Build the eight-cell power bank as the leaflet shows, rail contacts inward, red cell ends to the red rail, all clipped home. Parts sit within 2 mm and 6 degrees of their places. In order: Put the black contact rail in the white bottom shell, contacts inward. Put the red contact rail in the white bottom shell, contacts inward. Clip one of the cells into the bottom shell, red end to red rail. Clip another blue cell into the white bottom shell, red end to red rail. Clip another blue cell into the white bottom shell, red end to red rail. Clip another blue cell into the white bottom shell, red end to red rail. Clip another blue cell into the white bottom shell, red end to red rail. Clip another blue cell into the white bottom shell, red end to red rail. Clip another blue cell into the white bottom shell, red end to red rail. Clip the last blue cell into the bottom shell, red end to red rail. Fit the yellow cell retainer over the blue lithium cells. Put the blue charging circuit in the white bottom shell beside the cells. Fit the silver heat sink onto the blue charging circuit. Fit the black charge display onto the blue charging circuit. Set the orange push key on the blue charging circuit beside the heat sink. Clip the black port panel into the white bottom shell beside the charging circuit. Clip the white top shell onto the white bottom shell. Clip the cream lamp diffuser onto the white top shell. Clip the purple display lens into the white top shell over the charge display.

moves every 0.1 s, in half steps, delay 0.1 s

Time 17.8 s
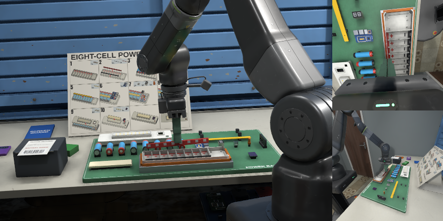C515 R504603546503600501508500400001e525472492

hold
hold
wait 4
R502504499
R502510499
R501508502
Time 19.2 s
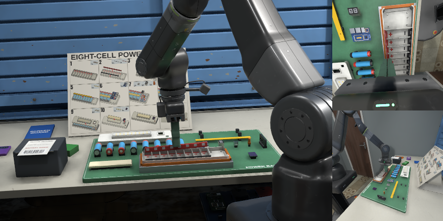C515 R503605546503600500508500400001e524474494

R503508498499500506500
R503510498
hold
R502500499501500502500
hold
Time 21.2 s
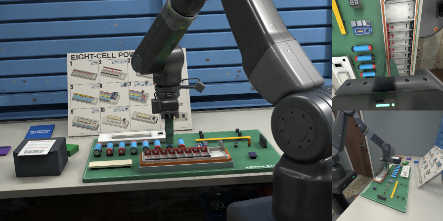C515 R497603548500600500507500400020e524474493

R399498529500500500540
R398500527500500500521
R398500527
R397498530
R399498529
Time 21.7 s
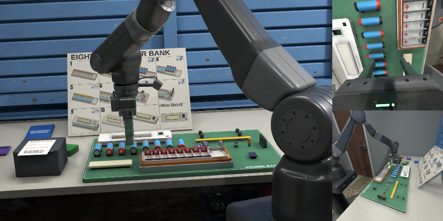C515 R468603557501600500507500400073e510484496

R403502528
R414510525
R446524516
R479532506
R496520501
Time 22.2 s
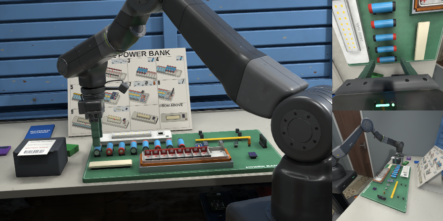C515 R447607563501600500507500400073e497500501

hold
hold
hold
R503504500
R503508500
R503510500
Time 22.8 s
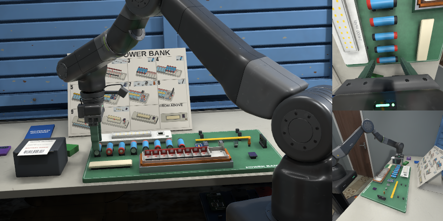C515 R446609563500600500507500400073e495502501

R503510500
R503506500
hold
R503498498500500500478
hold
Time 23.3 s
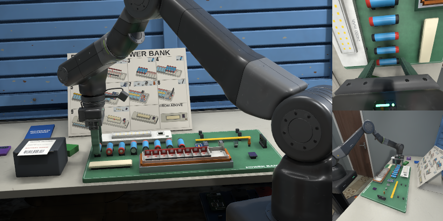C515 R446611564500600500507500400073e495503502

R502498499
hold
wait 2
R505482496
R511464492
R535456476
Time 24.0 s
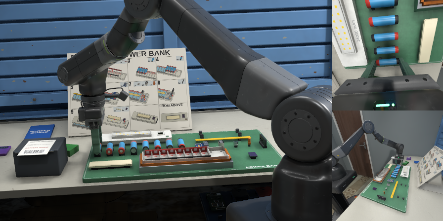C515 R446610564501600500507500400064e495502502

R558460461
R574470449
R584486442
R587494439
R585496440
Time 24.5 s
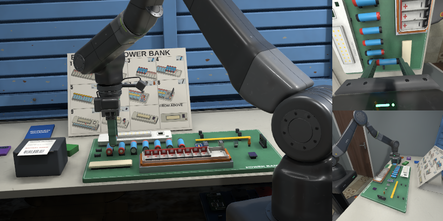C515 R464602551500600500507500400064e508482492

R582500443
R576502448
R560502460
R539502473
R520502487
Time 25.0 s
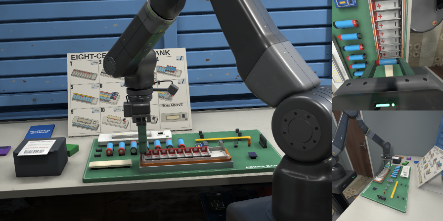C515 R482602538500600500508500400064e516474487

R506500495
hold
hold
R502500499
R502504499
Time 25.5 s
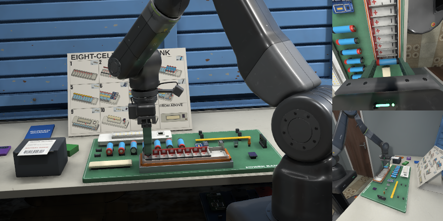C515 R485603536501600500507500400064e517473486

R502508499
R502512499
R502512499
R502510499
R502504499501500502500
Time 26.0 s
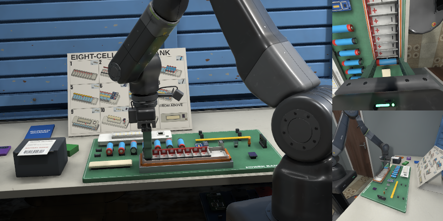C515 R485606536501600500507500400064e515475487

R502500499501500502510
R504498499500500500506
hold
R502498499
R502498499
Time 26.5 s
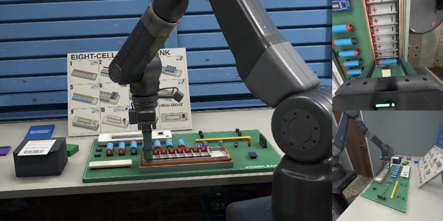C515 R485606536500600500507500400074e515475488

hold
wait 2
R502492499
R502488499
R502486499
R502486499
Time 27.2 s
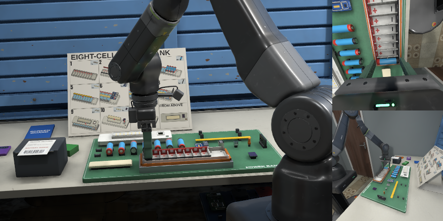C515 R485605536500600500507500400070e516474487

R502490499
hold
hold
R502498499500500500474
hold
hold
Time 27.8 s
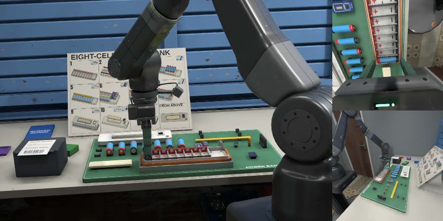C515 R484603536500600500507500400064e517474486

hold
hold
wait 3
R502506499
R502512499
R502512499
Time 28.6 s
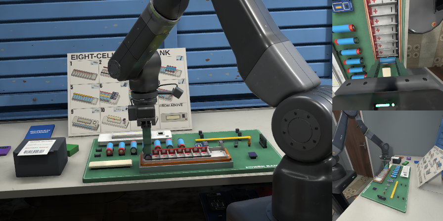C515 R484605536500600500507500400044e516474487

R503512498
R503514498
R503514498
hold
hold
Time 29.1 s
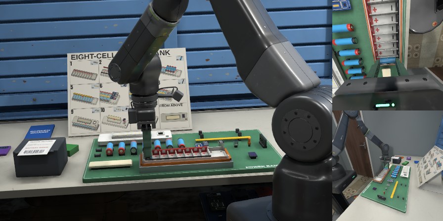C515 R484606536500600500508500400044e515475488

R502496499
R497482502500500500529
R475474524
R453476543
R438488557
R431496565
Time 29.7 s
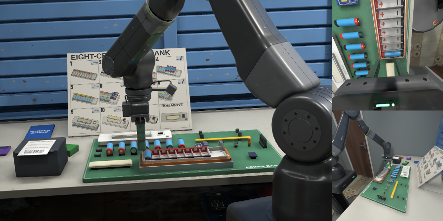C515 R479602542500600500508500400044e514476489

R431500568
R430500566
R436506561
R446516551
R469528531
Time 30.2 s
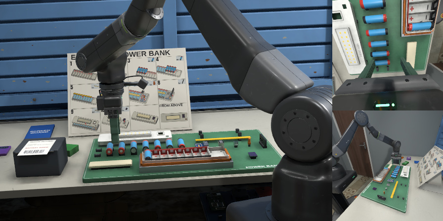C515 R459602560501600500508500400073e504491499

R488532511
R500518500
hold
hold
hold
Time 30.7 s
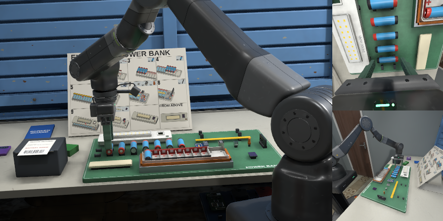C515 R455608564500600500508500400073e500497502

R503504500
R504510499
R503512498
R502510499
R502506499
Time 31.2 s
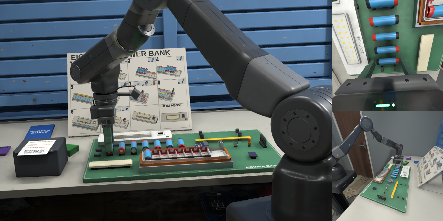C515 R455611564500600500508500400073e499499503

hold
hold
R502498499498500501478
hold
hold
hold
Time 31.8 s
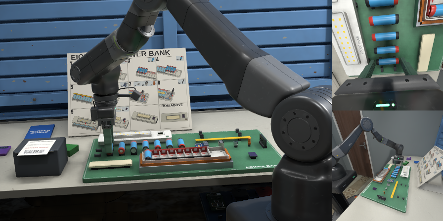C515 R455611564500600499507499400073e499499503

hold
hold
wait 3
R506480498501504502500
R509462496501514502500
R518456487500540500500
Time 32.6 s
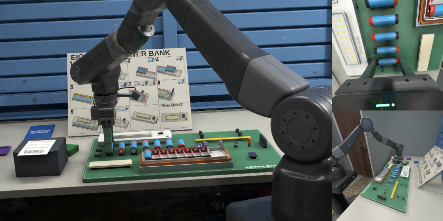C515 R455609564499600500505500400064e501496502

R527462479499566498500
R533474475499580498500
R537486472500584500500
R537494472500586500500
R537496472499588498500
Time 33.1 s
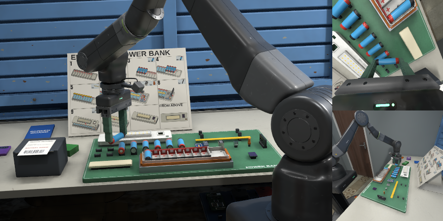C515 R462602559500600500448500415064e506488498

R535498473499588498500
R534498472500586500500
R535498471500586500500
R537498472500588500500
R535498473500588500500
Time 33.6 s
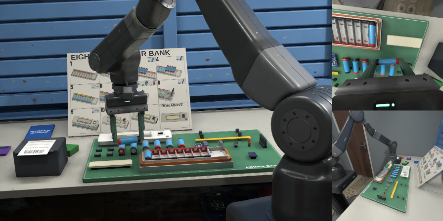C515 R471602551500600500402500482064e510482494

R535498473500586500500
R537498472500586500500
R537498472500588500500
R537498472500588500500
R535498473500586500500
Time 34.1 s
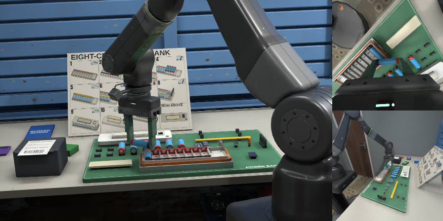C515 R481602544500600500421500562064e515476490

R535498473500582500500
R532500476500578500500
R525502481500560500500
R518502487500540500500
R510502493500520500500
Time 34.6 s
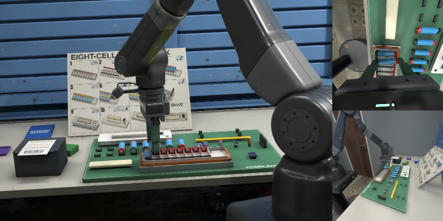C515 R489602537500600500483500599064e519472487

R503500498500506500500
hold
hold
R503500498
R503504498
R502510499
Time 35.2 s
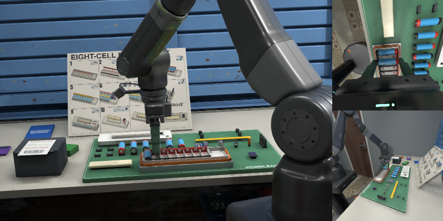C515 R490603537500600500492500600064e520472487

R502512499
R502512499
R502510499
hold
R502500499500500500510
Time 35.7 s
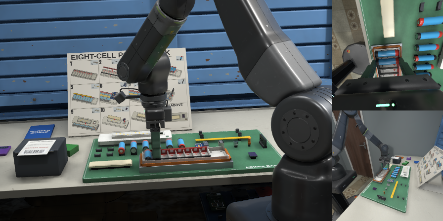C515 R490606537500600500492500600064e518474488

R502500499500500500506
hold
hold
hold
hold
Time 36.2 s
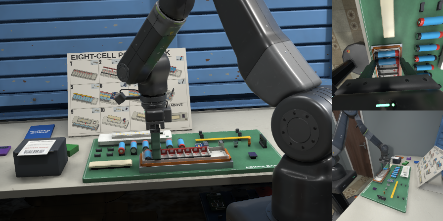C515 R490607537500600500492500600070e518474488

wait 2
R503492498
R503486498
R502484499
R500486500
R502490499
hold
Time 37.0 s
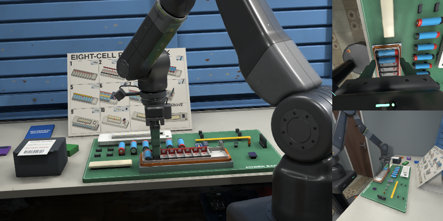C515 R490604537500600500492500600070e519473487

hold
R502500499500500500474
hold
hold
hold
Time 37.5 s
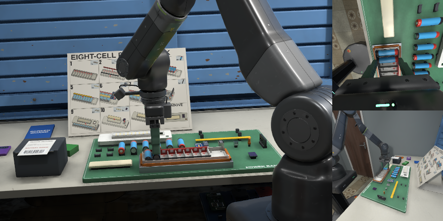C515 R490604537500600500492500600051e519473487

hold
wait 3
R502504499
R502510499
R503512498
R503512498
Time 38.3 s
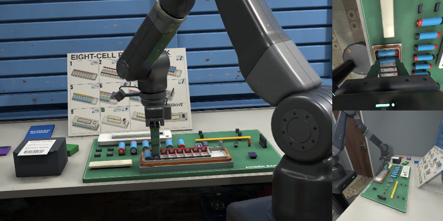C515 R490605537500600500492500600044e519473487

R502516499
R502514499
hold
hold
R500498500
R496486505500500500529
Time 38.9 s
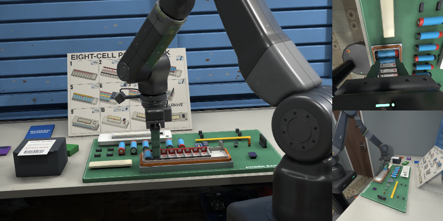C515 R490606537500600500492500600044e518474488

R478480524
R460484543
R446492558
R438496564
R437498566
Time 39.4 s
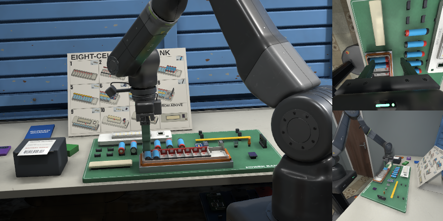C515 R481603546500600500492500600073e515477491

R440500566
R443504561
R451512552
R471522532
R490526513
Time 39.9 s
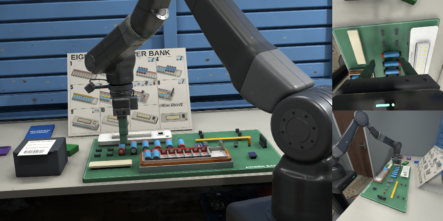C515 R465604563500600500492500600073e506491501

R498516501
hold
hold
hold
R503502500
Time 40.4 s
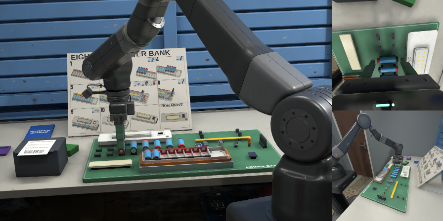C515 R463608565500600500492500600073e504494503

R504506499
R503510498
R502512499
R502508499500502500500
hold
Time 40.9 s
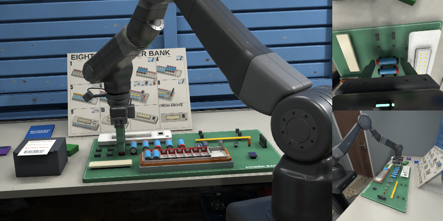C515 R464611565500600500493500600073e504495504

hold
R502498499500500500478
hold
hold
hold
hold
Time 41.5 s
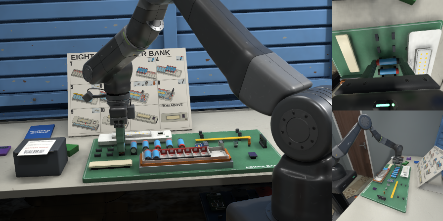C515 R463611565500600500493500600064e503495504

hold
R506482495501492502500
R510466493501480502500
R519460485500456500500
R526468478499434498500
R531476474500422500500
R532484473500416500500
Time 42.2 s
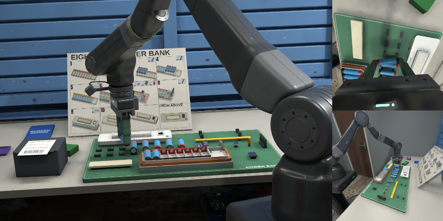C515 R467604562500600500462500592064e507489500

R532488473500414500500
R532492473500414500500
R532494473499414498500
R532496473499412498500
R532498473500412500500
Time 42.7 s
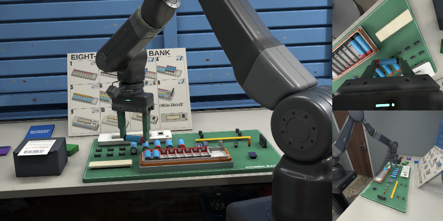C515 R475602555500600500406500535064e512482496

R534498472500414500500
R534498472500414500500
R532498473500414500500
R532498473500414500500
R532498473500414500500
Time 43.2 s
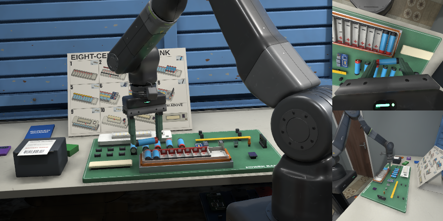C515 R484602547500600500412500453064e517476492

R532498473499414498500
R532498473500416500500
R531500474500418500500
R529500475500424500500
R523502480500440500500
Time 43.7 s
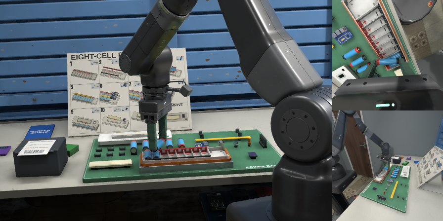C515 R492602540500600500474500403064e521472488

R515504486500460500500
R510502493500480500500
hold
hold
R500498500500500500500
